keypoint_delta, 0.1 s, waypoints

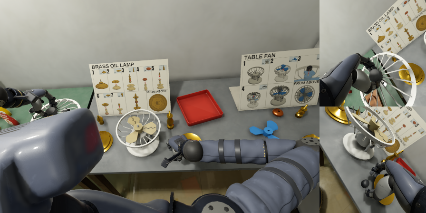R 7 763 367, 0 100 0, -44 0 90, 44, tips 15 18 124, 24 76 125, 6 76 125, -10 41 65, -21 40 59. L -492 533 464, 0 100 0, -8 0 -100, 32, tips 15 -21 124, 24 -68 125, 7 -68 125, -10 -43 56, -22 -42 51. Camera 820, -6 76 65, 100 8 0

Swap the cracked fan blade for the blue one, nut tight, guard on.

R498431501503500494500500503t500497500i500502500m500502500r500500499l500499501 L500499499500501515498501486t505465488i497520494m499516494r500500501l501501501
